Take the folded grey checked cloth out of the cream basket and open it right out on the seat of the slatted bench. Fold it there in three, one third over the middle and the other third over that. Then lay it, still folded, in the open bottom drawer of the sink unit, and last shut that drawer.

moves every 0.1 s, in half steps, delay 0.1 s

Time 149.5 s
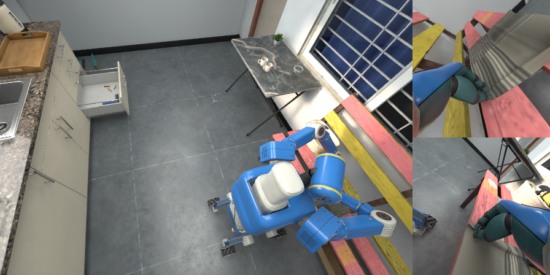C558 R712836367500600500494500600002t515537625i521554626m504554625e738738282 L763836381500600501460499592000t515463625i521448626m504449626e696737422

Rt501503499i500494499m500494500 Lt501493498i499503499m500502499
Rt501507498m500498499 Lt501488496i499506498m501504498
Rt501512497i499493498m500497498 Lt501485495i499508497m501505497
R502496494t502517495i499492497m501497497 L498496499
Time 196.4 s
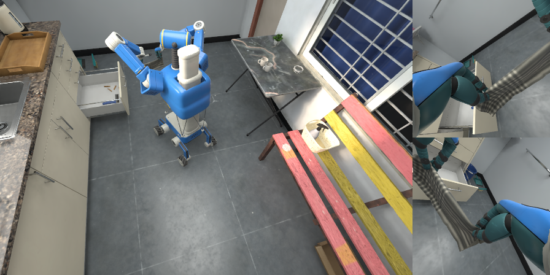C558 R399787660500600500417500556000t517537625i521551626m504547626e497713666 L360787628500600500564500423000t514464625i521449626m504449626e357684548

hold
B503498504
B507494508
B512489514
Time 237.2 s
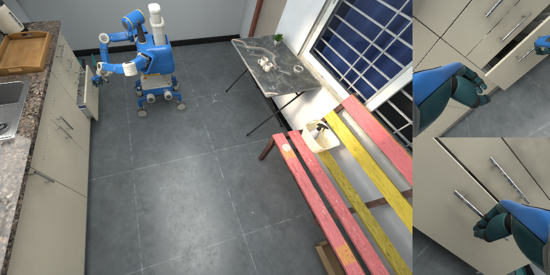C558 R217872639463593490411462474000t514540624i522548625m504548624e260775706 L269812581500600500596500528015t515468624i521438625m504438626e366739553

R470494496498500506500e502510494
R491496498
hold
hold
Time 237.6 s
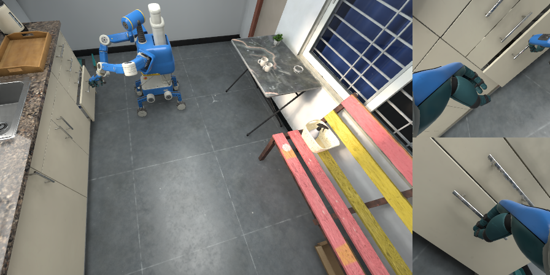C558 R209872637460591488413458475000t514540624i522549625m504551625e260778705 L269812581500600500596500528015t515468624i521438625m504438626e366739553

R498496499
R494496498
R490496497
R487496497
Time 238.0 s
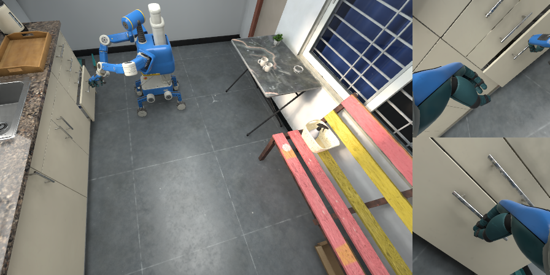C558 R209871637459591488413458475000t514540624i522549625m504549624e260778705 L269812581500600500596500528015t515468624i521438625m504438626e366739553

R486498499
R487498497i500502500
R487496497i500502500
R487496497i500502500
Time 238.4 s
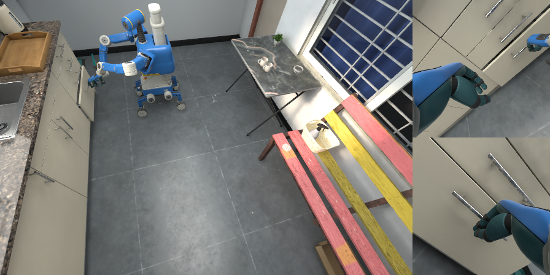C558 R206871636459591488413458475000t514540624i522549625m504548624e260779705 L269812581500600500596500528015t515468624i521438625m504438626e366739553

R486496499
R484496497
R484496497
R487496497
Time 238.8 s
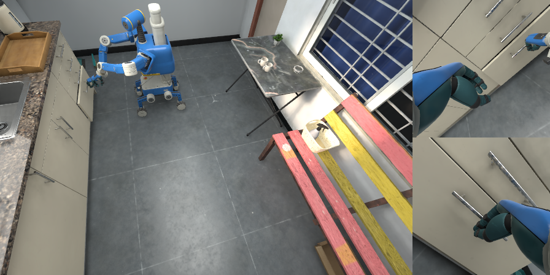C558 R204871635459591488413458475000t514540624i522549625m504548624e260779705 L269812581500600500596500528015t515468624i521438625m504438626e366739553

R487496497
R487496497t500504498
R487496497
R487496497
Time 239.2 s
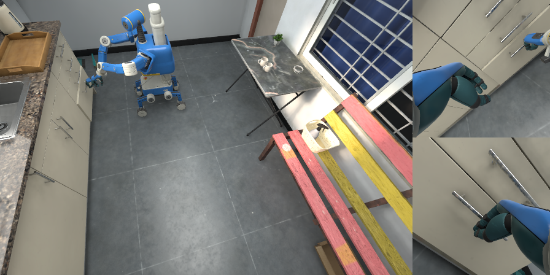C558 R202871634459591488413458475000t514540624i522549625m504549624e260780704 L269812581500600500596500528015t515468624i521438625m504438626e366739553

R487496497
R487496497e503504490
R488496498e503500493
R490496500
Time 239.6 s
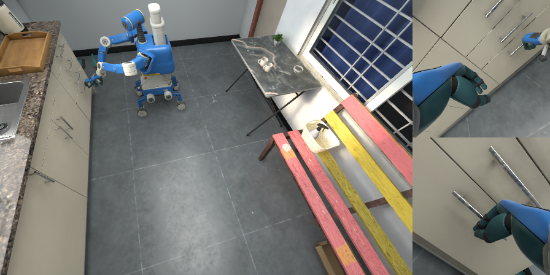C558 R199871634459591488413458475000t513540623i522549625m504551625e261781703 L269812581500600500596500528015t515468624i521438625m504438626e366739553

R490496500
R488496498
R486498499
R502498501
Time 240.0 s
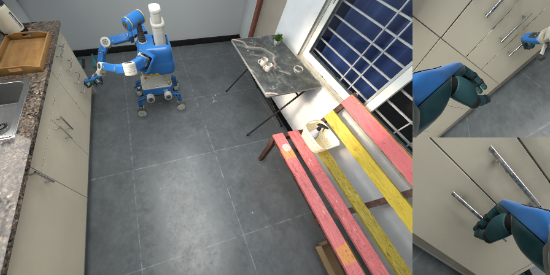C558 R198871633459591488413458475000t514539624i522548625m504546623e261782703 L269812581500600500596500528015t515468624i521438625m504438626e366739553

hold
hold
hold
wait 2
R529482508501500493500i501503500 Lt500503500i500497500m500496500
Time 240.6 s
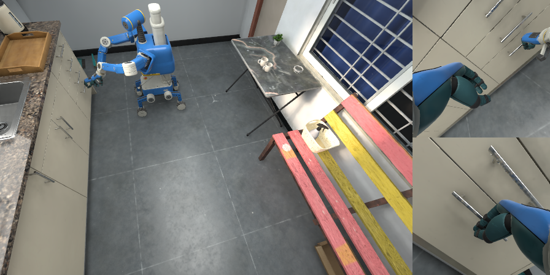C558 R198871633459591488413458475000t513540624i522548625m504549624e261782703 L269812581500600500596500528015t515468624i521438625m504438626e366739553

R560468518503500487500t500499500i502508502m500508502e490442522 Lt500515500i500485500m500485500
R579458523504500485500t500485501i503520503m500513501e492430522 Lt500517500i500483500m500484500
R581460524504500485500t500473501i502528502m500523501e495438522 Lm500487500
R582460523504500485500t501475500i500528500m500518500e498442522
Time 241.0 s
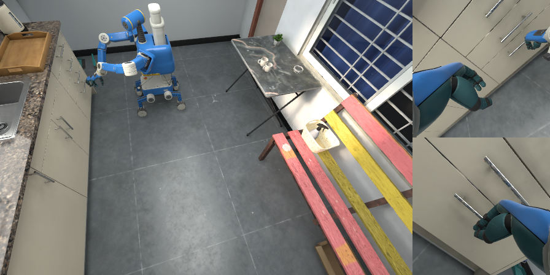C558 R206867636464593489411462474000t513539624i522551626m504554625e259772707 L269812581500600500596500528032t515476625i521429626m504429626e366739553

R582460523504500485500m500516499e501442521
R582460523504500485500t501495500i498508498e503446518
R582462523505502484500m500505500e505448519
R582460523505502484500i499500499e507450516
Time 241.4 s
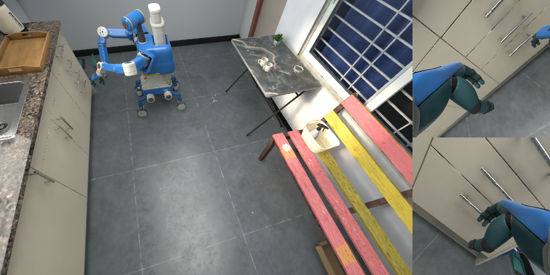C558 R223860640473596492408472473050t514513624i523580627m504577625e259760711 L269812581500600500596500528050t515485624i521421625m504420626e366739553

R578464522504500485500e507454516
R550476515e506470508
R521490506501500496500t501501500
Ri499499500
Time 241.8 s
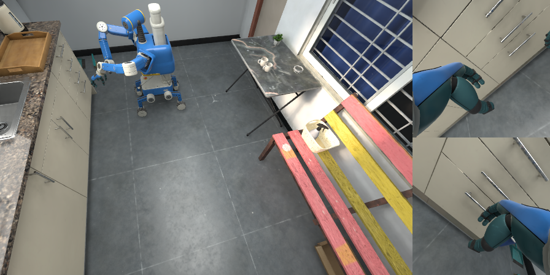C558 R239852645483598495405482473052t514513625i522580626m504580625e261752714 L269812581500600500596500528050t515486624i521420625m504420626e366739553

hold
Rt500501500
hold
hold
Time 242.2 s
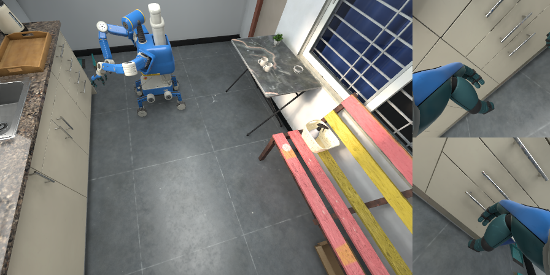C558 R240852645484599495405483473051t515514625i521579626m504580625e261751714 L269812581500600500596500528050t515486624i521420625m504420626e366739553

hold
hold
hold
hold
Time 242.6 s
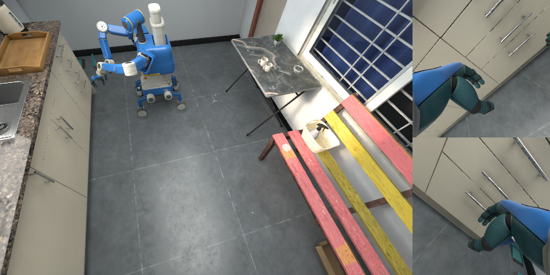C558 R240852645484599495405483473050t515514625i521579626m504580625e261751714 L269812581500600500596500528050t515486624i521420625m504420626e366739553

hold
hold
hold
hold
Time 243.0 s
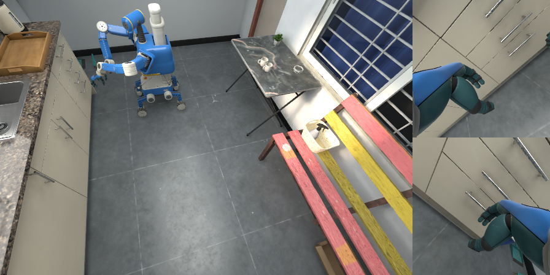C558 R240852645484599495405483473050t515514625i521579626m504580625e261751714 L269812581500600500596500528050t515486624i521420625m504420626e366739553

done
